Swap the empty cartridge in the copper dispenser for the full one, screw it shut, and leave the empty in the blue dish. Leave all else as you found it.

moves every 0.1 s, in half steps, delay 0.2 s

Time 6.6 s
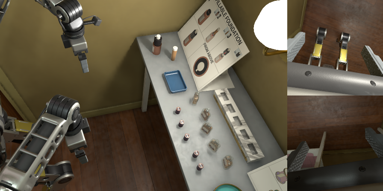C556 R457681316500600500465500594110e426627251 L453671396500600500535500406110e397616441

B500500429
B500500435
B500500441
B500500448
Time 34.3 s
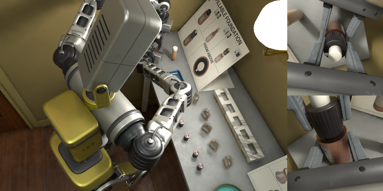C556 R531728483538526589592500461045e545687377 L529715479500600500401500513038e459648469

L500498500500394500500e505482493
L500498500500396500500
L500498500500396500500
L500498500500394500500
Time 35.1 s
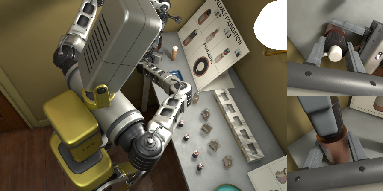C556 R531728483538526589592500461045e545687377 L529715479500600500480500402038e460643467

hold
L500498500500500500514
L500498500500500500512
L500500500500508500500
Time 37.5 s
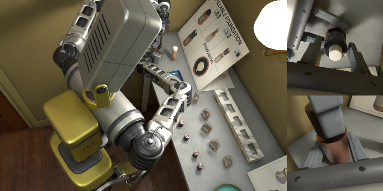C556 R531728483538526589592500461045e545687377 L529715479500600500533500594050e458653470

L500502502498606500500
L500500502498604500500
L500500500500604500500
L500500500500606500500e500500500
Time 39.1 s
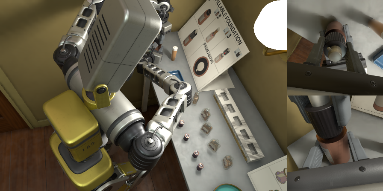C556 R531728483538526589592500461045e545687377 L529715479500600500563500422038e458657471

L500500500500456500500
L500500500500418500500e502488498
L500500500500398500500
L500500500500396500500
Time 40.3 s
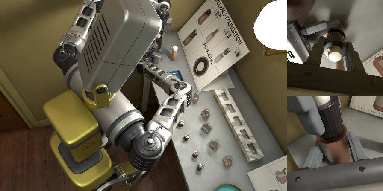C556 R531728483538526589592501461045e545687377 L529715479500600500565500576038e458653470

L502500500500394500500e504490497
L502500500500394500500
L500500500502396500500
L500500500502396500500
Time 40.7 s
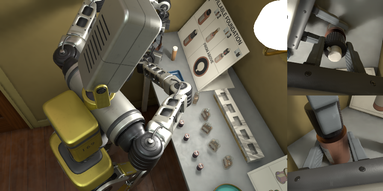C556 R531728483538526589592501461045e545687377 L529715479499600500492500600038e459651469

L500500500500394500500e499486496
L500498500500394500500
L500498502500394500500
L500500502500396500500
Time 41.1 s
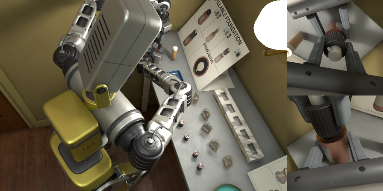C556 R531728483538526589592500461045e545687377 L529715479500600500424500566038e459649469

L500500502500396500500
L500500500502394500500
L500500500502394500500e505484495
L500498502500394500500
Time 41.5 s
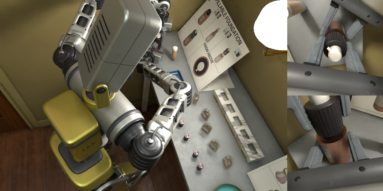C556 R531728483538526589592500461045e545687377 L529714479500600499400500494038e459648469

L500498502500394500500
L500498500500394500500
L500498500500396500500
L500498500500402500500
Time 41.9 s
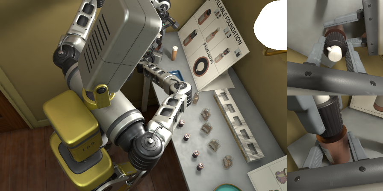C556 R531728483538526589592500461045e545686377 L529714479500600500433500426038e460645467

L500498500500438500500e505486493
L500498500500476500500
hold
hold
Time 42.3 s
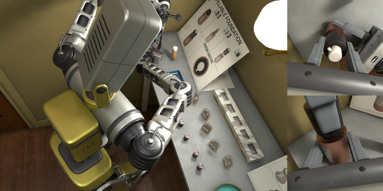C556 R531728483538526589592500461045e545687377 L529714479500600500483500401038e460643466

L500498500500502500514
L500498500500502500512
hold
hold
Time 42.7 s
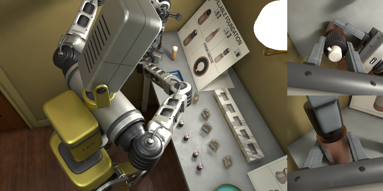C556 R531728483538526589592500461045e545687377 L529714479500600500483500401052e460643466

L500500500500506500500
L500500500500544500500
L500502500500586500500
L500502500500606500500
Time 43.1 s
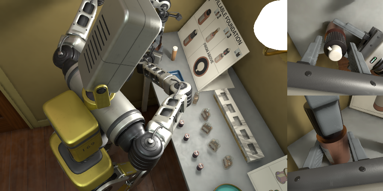C556 R531728483538526589592500461045e545687377 L530714479500600500478500402050e460643467

L500502500500610500500
L500500500500612500500
L500502500500612500500
L500500500500610500500e498506502
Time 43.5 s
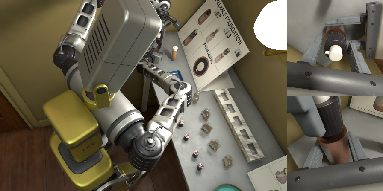C556 R531728483538526589592500461045e545687377 L530714479500600500416500445050e459647468

L498500500500610500500
L500500498500612500500
L500502498500612500500
L500500500500610500500
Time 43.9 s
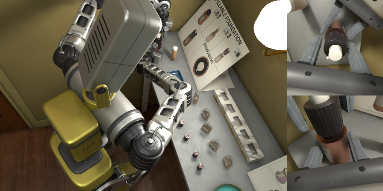C556 R531728483538526589592500461045e545687377 L529714479500600500403500524050e459649469

L500500500500610500500
L500500502500610498500e498504502
L500500500500610498500
L500500500500610500500
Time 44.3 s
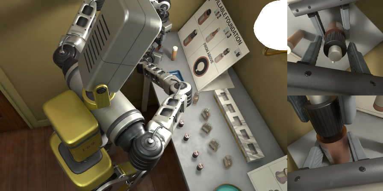C556 R531728483538526589592500461045e545687377 L529714479500600500451500587050e458651469

L500500500500612500500
L500500500500612500500
L500500500500610500500
L500500500500610500500e500502500
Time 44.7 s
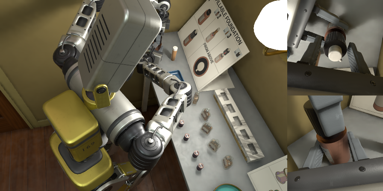C556 R531728483538526589592500461045e545687377 L529714479500600500531500595050e458653470

L500500500500610500500
L500500500500610500500
L500500500500612500500
L500500500500612500500
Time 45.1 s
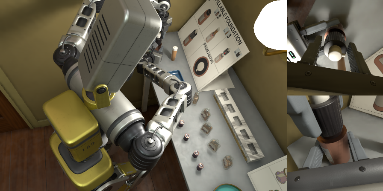C556 R531728483538526589592500461045e545687377 L529714479500600500590500543050e458654470

L500500500500610500500
L500500502500610500500e500500500
L500500500500610500500
L502500500500610500500
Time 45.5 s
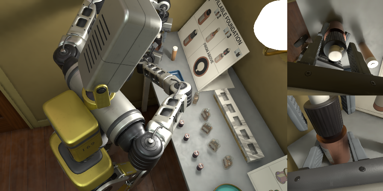C556 R531728483538526589592500461045e545687377 L529714479500600500593500464050e458655471

L500500500500604500500
L500500502500566500500
L500500500500524500500
L500500500
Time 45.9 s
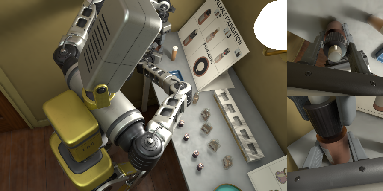C556 R531728483538526589592500461045e545687377 L529714479500600500542500409050e458657471

L500500500500500500460
L500500500500500500460
L500500500500500500461
hold
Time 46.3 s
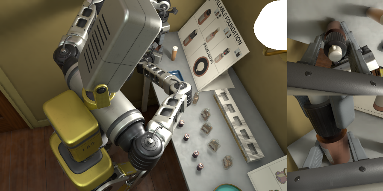C556 R531728483538526589592500461045e545687377 L529714479500600500538500408038e458657471

L500500500500492500500
L500500500500456500500
L500500500500416500500
L500500500500398500500e500490498
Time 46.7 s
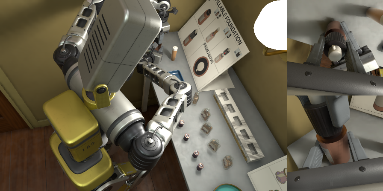C556 R531728483538526589592500461044e545687377 L529714479500600500544500410038e458657471

L500500500500394500500
L500500498500394500500
L500500498500394500500
L500500498500394500500
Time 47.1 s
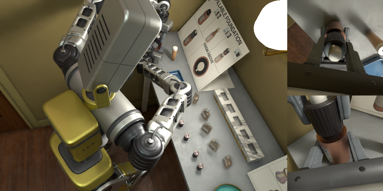C556 R531728483538526589592500461044e545687377 L529714479500600500593500463038e458655471

L500500500498392500500e504488497
L500498500498392500500
L500498500500394500500
L502498498500394500500
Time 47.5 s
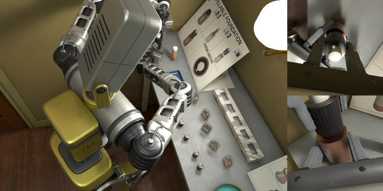C556 R531728483538526589592500461044e545687377 L529714479500600500592500540038e458653470

L502498500500392500500
L502498500500392500500
L502496500500400500500e504490497
L500494500500438500500
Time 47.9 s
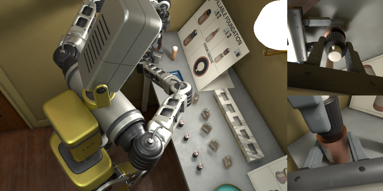C556 R531728483538526589592501461044e545687377 L529714479500600500536500593038e458652470

L500492500500478498500
L500490500
L500490500500500500500
hold
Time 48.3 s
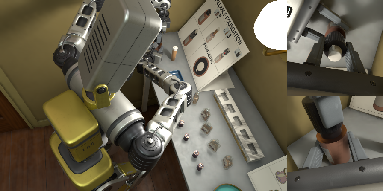C556 R531728483538526589592500461044e545687377 L529713479500600499499501600038e458651470

hold
hold
L500490500
L502480500
L504468499500508500500
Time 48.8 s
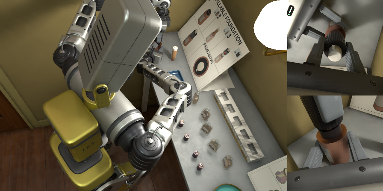C556 R531728483538526589592500461044e545687377 L529711479500600500499500600038e458650469

L506464501500522500500
L513470506500544500500
L520484506500564500500
L524494508500580500500
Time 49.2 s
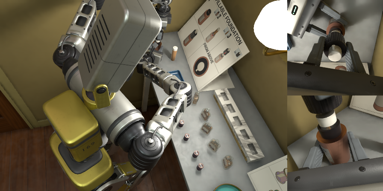C556 R531728483538526589592500461044e545687377 L530705479500600500511500599038e460648468

L528498509500586500500
L528500509500588500500e533504490
L528502509502590500500e533504490
L528500509502590498500e531504490
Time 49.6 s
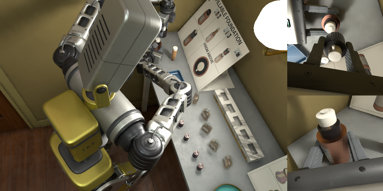C556 R531728483538526589592500461044e545687377 L536703481499600499564501577038e466650467

L528500509500590500500
L526500509500590500500
L526500509500590500500
L526500509500590500500
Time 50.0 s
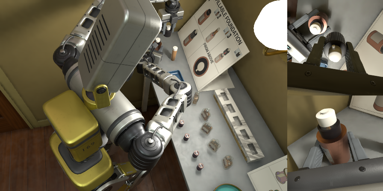C556 R531728483538526589592500461044e545687377 L542703482500600500598500521038e473651464

L528502509500588500500
L524512508500578500500
L519526504500562500500
L511546504502538498500
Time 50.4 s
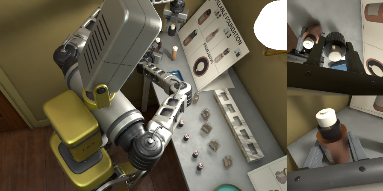C556 R531728483538526589592500461044e545687377 L548704484500600500591500458038e481654460

L507564503502518498500
L500574502500506500500
L502578498
L502574498
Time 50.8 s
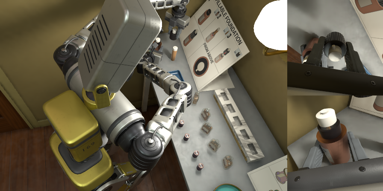C556 R531728483538526589592500461044e545687377 L550715485500600500578500437038e482660461

L500564498
L500546500
L500530502
L500518500
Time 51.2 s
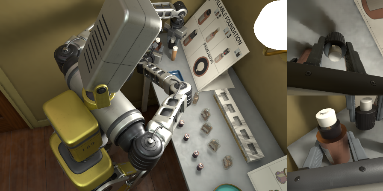C556 R531728483538526589592500461044e545687377 L550729485500600500577500437038e482667461

L500510500
hold
hold
L500502500500500500518
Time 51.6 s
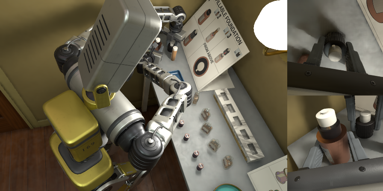C556 R531728483538526589592500461044e545687377 L550733485500600500577500437038e483668461

hold
hold
hold
L500496500
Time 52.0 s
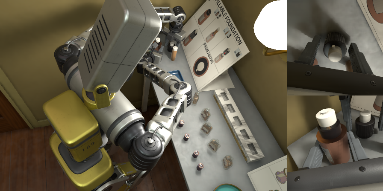C556 R531728483538526589592500461044e545687377 L550733485500600500577500437056e483669461

L500486500
L498472500
L496450503500494500500
L491430506500484500489
L476418513500462500500
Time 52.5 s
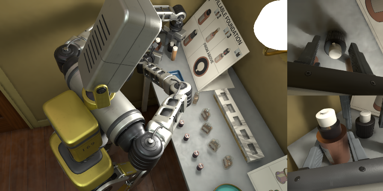C556 R531728483538526589592500461044e545687377 L550729485500600500578500437056e482666461

L461416520500438500500
L452424524500420500500e454452517
L448434518498410500500
L453458499498408500500
